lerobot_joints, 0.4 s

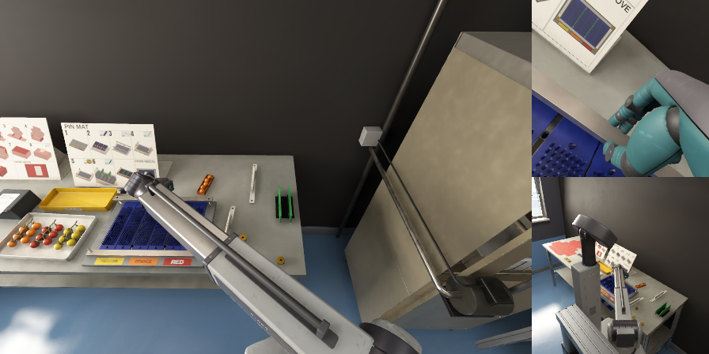R joints -51 84 297 -30 -62 60, 639 630 72, -1 2 -100, 100 2 -1, 16, tips 15 31 121, 23 62 123, 7 62 122, -8 29 70, -17 29 64. Torso joints 701. Base. Head 1 46. Camera 35 176 832, 70 2 -72, 3 -100 0
{"j1.pos": -51.5, "j2.pos": 84.4, "j3.pos": 296.6, "j4.pos": -30.2, "j5.pos": -61.7, "j6.pos": 59.8, "grip.pos": 17, "thumb_x.pos": 14.9, "thumb_y.pos": 30.6, "thumb_z.pos": 121.2, "index_x.pos": 22.8, "index_y.pos": 61.7, "index_z.pos": 122.7, "middle_x.pos": 6.9, "middle_y.pos": 61.7, "middle_z.pos": 122.1, "ring_x.pos": -7.7, "ring_y.pos": 28.9, "ring_z.pos": 70.4, "little_x.pos": -16.5, "little_y.pos": 29.0, "little_z.pos": 63.8, "t1.pos": 700.8, "forward.pos": 0.0, "left.pos": 0.0, "turn_left.pos": 0.0, "pan.pos": 1.4, "tilt.pos": 45.8}

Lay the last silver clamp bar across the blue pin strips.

{"j1.pos": -51.5, "j2.pos": 83.7, "j3.pos": 297.7, "j4.pos": -30.4, "j5.pos": -61.1, "j6.pos": 60.1, "grip.pos": 1, "thumb_x.pos": 18.6, "thumb_y.pos": 59.7, "thumb_z.pos": 107.3, "index_x.pos": 20.8, "index_y.pos": 45.6, "index_z.pos": 117.7, "middle_x.pos": 5.6, "middle_y.pos": 47.5, "middle_z.pos": 115.1, "ring_x.pos": -8.2, "ring_y.pos": 28.7, "ring_z.pos": 67.2, "little_x.pos": -15.4, "little_y.pos": 29.7, "little_z.pos": 66.2, "t1.pos": 700.9, "forward.pos": 0.0, "left.pos": 0.0, "turn_left.pos": 0.0, "pan.pos": 1.5, "tilt.pos": 45.8}
